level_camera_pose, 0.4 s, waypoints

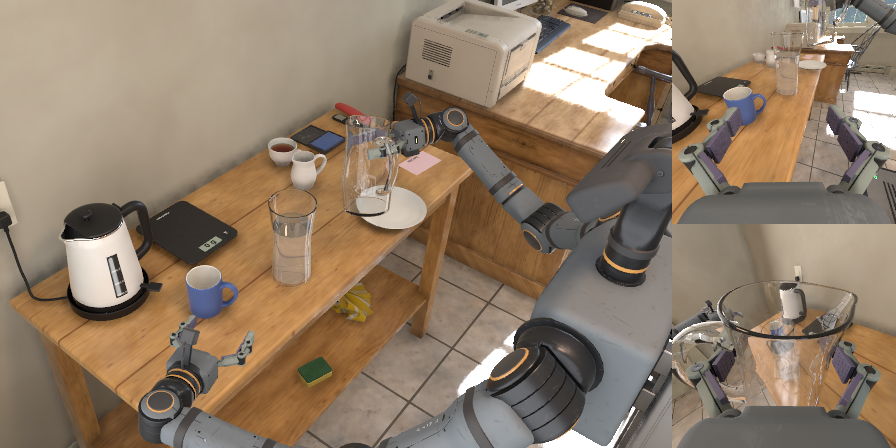R 98 751 1226, -94 11 -34, -30 24 92, 99. L -163 904 808, 29 12 95, 96 0 -30, 106. Camera 1066, 3 62 78, 100 -6 0
R525688556406511466470524592099 L459726452529512595596500470106

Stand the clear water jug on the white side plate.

R544700592401512500500501600090
